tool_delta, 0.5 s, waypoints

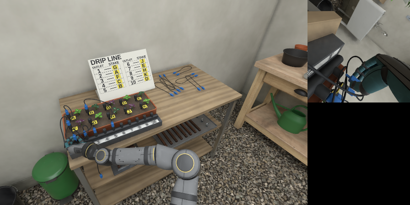R -362 601 480, -43 14 89, -90 -1 -44, 8, tips 13 29 104, 18 49 105, 3 50 104. Base. Camera 1544, 0 63 78, 100 0 0

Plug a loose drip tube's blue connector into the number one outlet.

R499500514500500500492t502515495i499490496m500495498 B500500500
